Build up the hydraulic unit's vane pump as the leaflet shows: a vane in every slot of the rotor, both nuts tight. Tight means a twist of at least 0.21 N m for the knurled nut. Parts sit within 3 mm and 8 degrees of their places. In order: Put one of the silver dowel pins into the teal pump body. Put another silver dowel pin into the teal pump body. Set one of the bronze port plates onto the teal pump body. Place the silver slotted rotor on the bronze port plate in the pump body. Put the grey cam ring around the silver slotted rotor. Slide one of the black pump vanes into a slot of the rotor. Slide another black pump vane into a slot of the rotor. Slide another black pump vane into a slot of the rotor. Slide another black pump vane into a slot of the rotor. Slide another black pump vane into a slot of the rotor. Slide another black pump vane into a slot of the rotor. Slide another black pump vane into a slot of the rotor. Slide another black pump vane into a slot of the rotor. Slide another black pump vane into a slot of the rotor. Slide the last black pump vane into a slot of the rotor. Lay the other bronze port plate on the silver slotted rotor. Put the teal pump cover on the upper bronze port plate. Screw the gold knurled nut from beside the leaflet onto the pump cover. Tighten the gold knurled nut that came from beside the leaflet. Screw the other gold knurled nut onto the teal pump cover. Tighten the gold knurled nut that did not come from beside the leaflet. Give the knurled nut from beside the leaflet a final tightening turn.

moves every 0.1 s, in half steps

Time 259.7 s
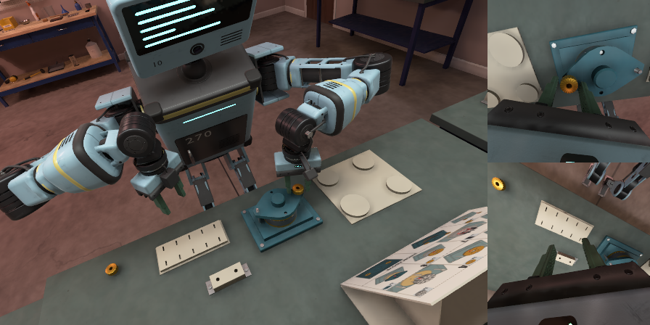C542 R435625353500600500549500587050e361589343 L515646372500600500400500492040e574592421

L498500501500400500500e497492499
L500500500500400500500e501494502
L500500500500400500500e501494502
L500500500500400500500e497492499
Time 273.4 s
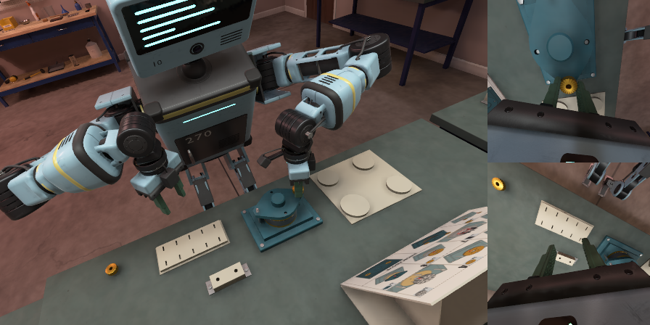C542 R435624353500600500549500587050e361589344 L515647371500600500510500600030e572581422

L500500500500580500500
L499500498500578500500
L499500498500578500500e502508499
L499500498500580500500e499504498
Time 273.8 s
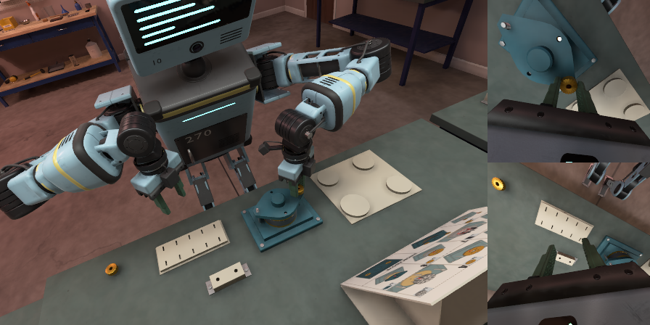C542 R435624353500600500549500587050e361589344 L515647372500600500563500577030e572583422

L499500498500580500500e499504498
L499500498500578500500e502506499
L499500498498580501500e503508501
L499500498500580500500e502508499
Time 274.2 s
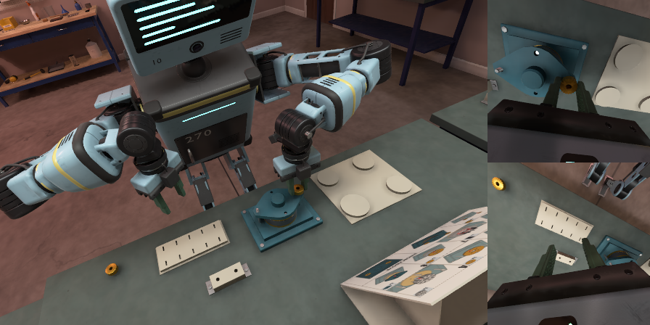C542 R435624353500600500549500587050e361589344 L515647372500600500594500535030e573585422

L499500498500578500500e502508499
L497500499500580500500e502506499
L497500499500580500500e503506501
L497500499500580500500e502508499
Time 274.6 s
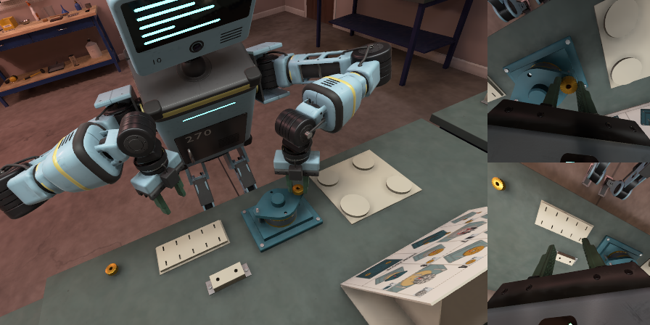C542 R435625353500600500549500587050e361589344 L515647372500600500595500469030e573586422

L497500499500580500500e502508499
L497500499500580500500e499504498
L497500499500580500500e499504498
L497500499501580502500e499506498
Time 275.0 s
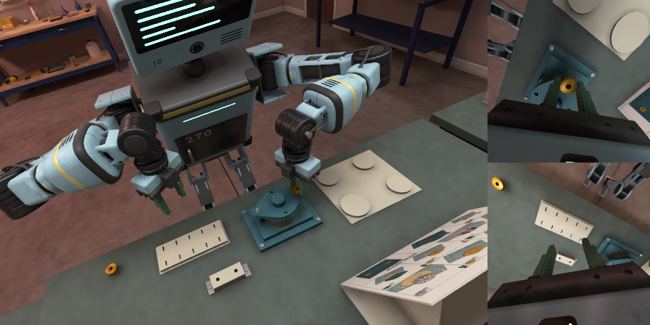C542 R435625353500600500549500587050e361589344 L515647372501600500561500421030e573588422

L497500499501578502500
L497500499500578500500
L497500499500580500500
L496500500500580500500e499504498
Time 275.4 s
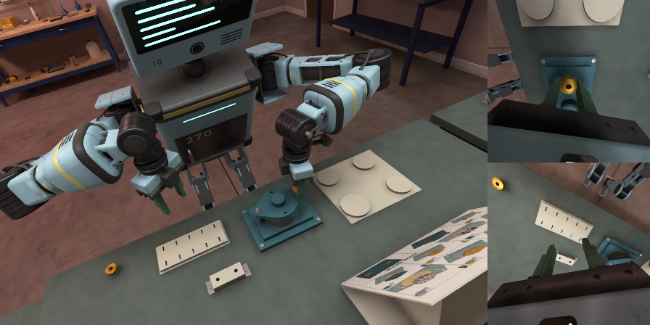C542 R435624353500600500549500587050e361589344 L515647371500600500515500401030e573590422

L496500500500580500500e499500498
L496500500500580500500e499502498
L496500500500580500500e499506498
L496500501500580500500e499506498
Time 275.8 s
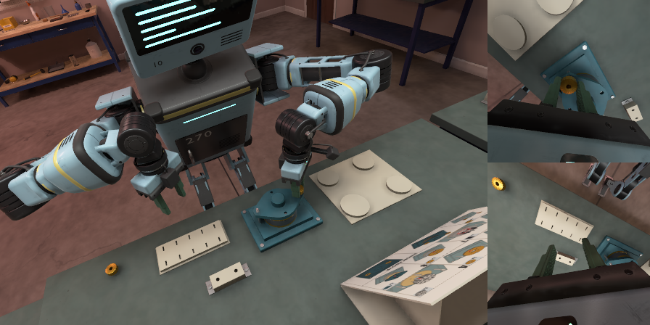C542 R435624353500600500549500587050e361589344 L515647371500600500449500414030e574591422

L496500501500578500500e499506498
L496500501500578500500e499506498
L496500501500580500500e499504498
L496500501500580500500e499506498
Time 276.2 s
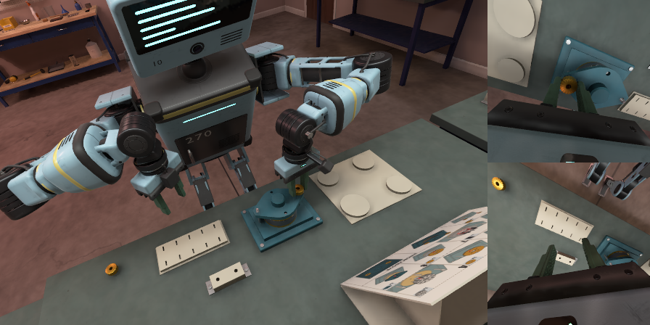C542 R435625353500600500549500587050e361589344 L515647371500600500410500456030e574592422

L496500501502580499500e499506496
L496500501502580499500e499502498
L498500501500580500500e499506498
L498500501500578500500e499504498
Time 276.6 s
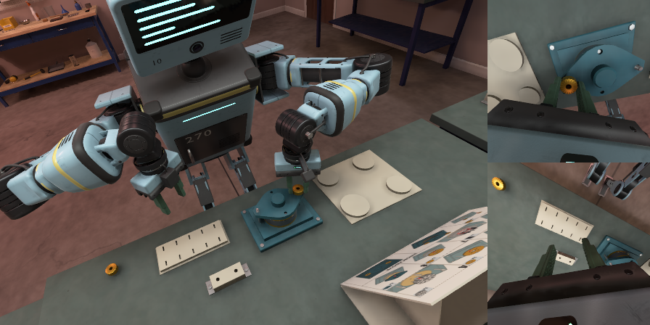C542 R435624353500600500549500587050e361589344 L515647371500600500401500515030e574593421

L498500501500562500500e499504498
L498500501500546500500e500500500
L498500501500526500500
hold
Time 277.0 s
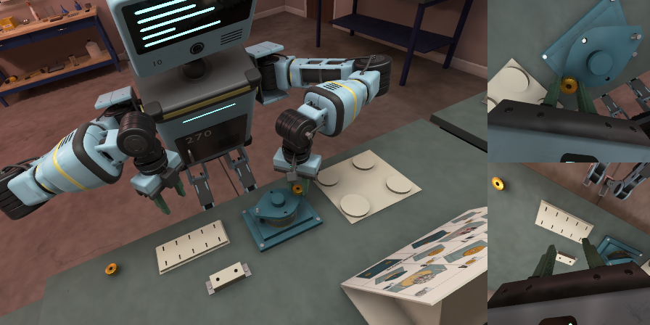C542 R435624353500600500549500587050e361589344 L515647371500600500412500548030e574593421

hold
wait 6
L498500501500500500514
L498500501500500500510
hold
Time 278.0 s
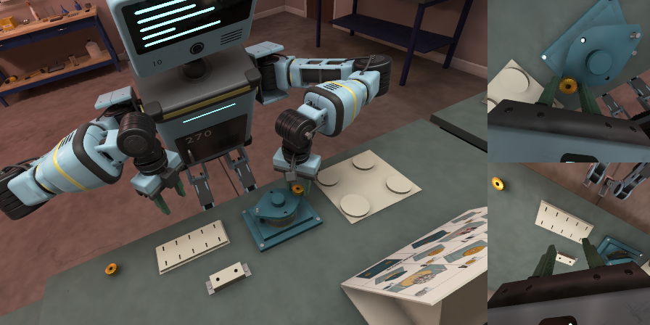C542 R435624353500600500549500587050e361589344 L515647371500600500413500549040e574593421

hold
L502500499500490500500
L502500499500470500500
L500500500500446500500
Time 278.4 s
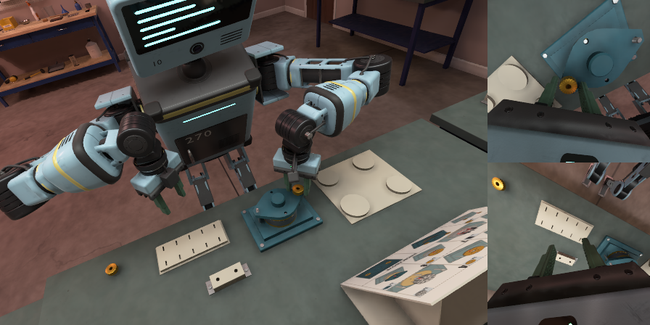C542 R435624353500600500549500587050e361589344 L515647371500600500408500540040e574593421

L500500500500420500500
L500500500500404500500e501490502
L500500500500400500500e498488501
L500500500500400500500e497492499
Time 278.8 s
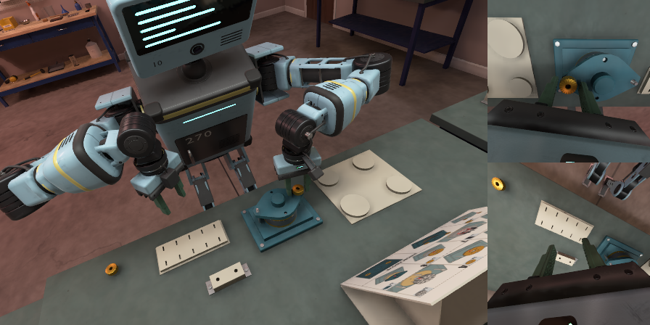C542 R435624353500600500549500587050e361589344 L515647371500600500403500475040e574592421

L500498500500400500500e501492502
L501502502502400499500e500496500
L500496500500400500500e498488501
L500502500500400500500
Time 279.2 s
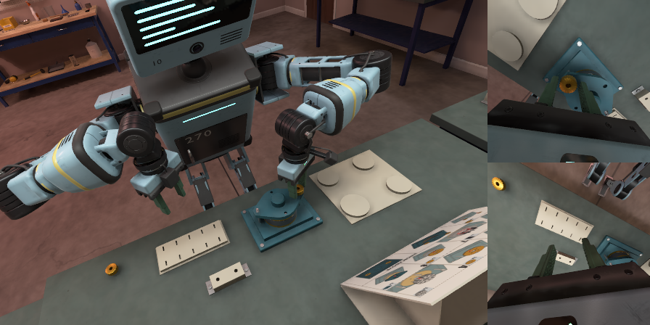C542 R435624353500600500549500587050e361589344 L515647371500600500446500416040e573590421

L500502500500398500500
L500502500500398500500
L500500500500402500500e500488500
L500498500500400500500e498486501
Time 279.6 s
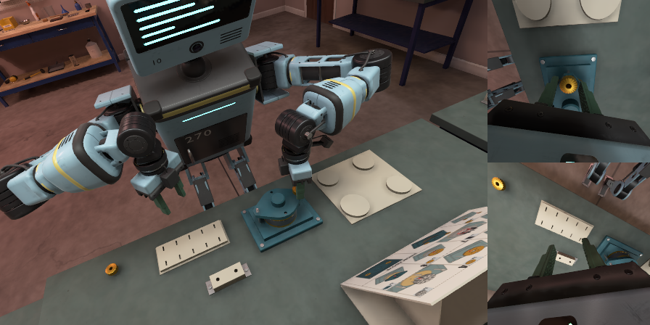C542 R435625353500600500549500587050e361589344 L515647371500600500519500402040e573589421

L500498500500400500500e498490501
L500498500500398500500e498490501
L500500500500400500500e497492499
L500500500500400500500e498490501
